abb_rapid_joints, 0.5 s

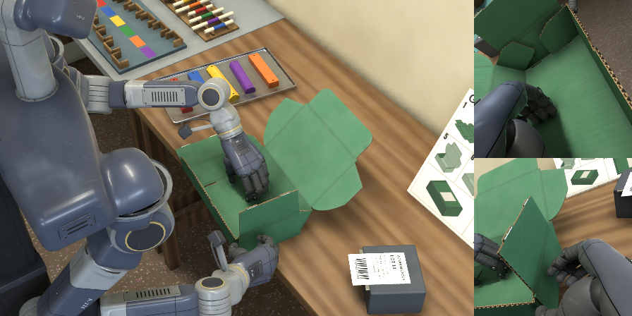R joints 11 -37 11 120 69 -53 -7, 333 -138 55, 26 80 -53, 95 -32 -2, 40, tips 15 19 124, 21 75 126, 4 75 125, -13 75 122, -28 77 109. L joints 40 45 -80 89 71 -70 -49, 428 36 17, 1 0 -100, -4 100 0, 58, tips 15 -9 124, 20 -82 125, 4 -83 125, -12 -85 122, -27 -87 109. Torso joints 595. Base. Camera -173 -942 1259, 37 61 -70, 84 -54 -3
T_ROB_R: MoveAbsJ [11.5,-37.0,11.3,120.3,68.6,-52.5,-6.8], vmax, fine, tool0;
T_ROB_R: g_MoveTo 40.5;
T_ROB_R: Set_thumb [14.8,19.4,124.3];
T_ROB_R: Set_index [21.0,75.2,125.6];
T_ROB_R: Set_middle [3.8,74.7,125.5];
T_ROB_R: Set_ring [-12.8,75.4,121.8];
T_ROB_R: Set_little [-27.7,76.7,109.1];
T_ROB_L: MoveAbsJ [40.1,44.6,-80.2,88.5,71.0,-70.0,-49.3], vmax, fine, tool0;
T_ROB_L: g_MoveTo 58.2;
T_ROB_L: Set_thumb [14.7,-9.2,124.4];
T_ROB_L: Set_index [20.0,-81.6,124.7];
T_ROB_L: Set_middle [3.9,-83.3,124.6];
T_ROB_L: Set_ring [-12.4,-84.5,121.7];
T_ROB_L: Set_little [-27.1,-87.0,109.3];
Set_torso [594.6];
Set_base [0.0,0.0,0.0];

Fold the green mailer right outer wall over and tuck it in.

T_ROB_R: MoveAbsJ [5.0,-23.8,22.4,113.7,70.9,-72.6,-8.9], vmax, fine, tool0;
T_ROB_R: g_MoveTo 39.6;
T_ROB_R: Set_thumb [14.6,20.0,124.6];
T_ROB_R: Set_index [22.0,75.2,125.7];
T_ROB_R: Set_middle [3.8,74.8,125.2];
T_ROB_R: Set_ring [-12.8,75.3,121.7];
T_ROB_R: Set_little [-27.7,77.0,109.1];
T_ROB_L: MoveAbsJ [40.5,43.4,-80.9,87.1,71.1,-69.3,-51.4], vmax, fine, tool0;
T_ROB_L: Set_thumb [15.1,-10.4,124.9];
T_ROB_L: Set_index [20.9,-83.5,125.1];
T_ROB_L: Set_middle [4.0,-84.0,124.8];
T_ROB_L: Set_ring [-12.4,-84.3,121.7];
T_ROB_L: Set_little [-27.5,-86.4,109.3];
Set_torso [593.6];
Set_base [0.2,0.1,0.0];
